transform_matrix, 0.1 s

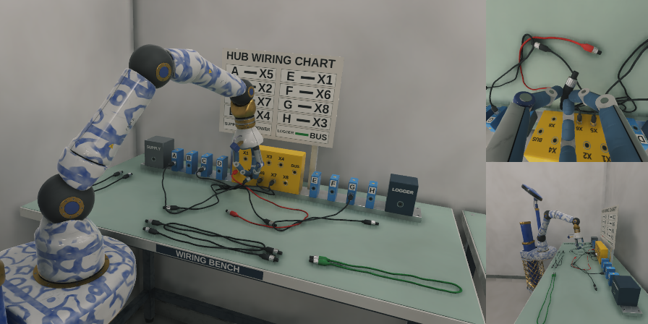R 591 -139 133, 14 -13 -98, 35 93 -8, 7, tips 0 -15 147, 6 8 144, -6 6 144. Base. Camera -415 -739 545, 80 51 -31, 55 -83 6
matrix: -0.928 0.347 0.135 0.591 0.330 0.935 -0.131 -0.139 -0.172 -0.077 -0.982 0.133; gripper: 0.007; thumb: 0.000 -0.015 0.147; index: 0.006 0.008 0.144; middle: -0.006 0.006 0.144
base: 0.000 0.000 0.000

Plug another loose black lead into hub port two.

matrix: -0.755 0.635 0.166 0.602 0.626 0.772 -0.104 -0.132 -0.194 0.025 -0.981 0.143; gripper: 0.000; thumb: 0.000 0.002 0.138; index: -0.007 -0.004 0.134; middle: 0.007 -0.005 0.134
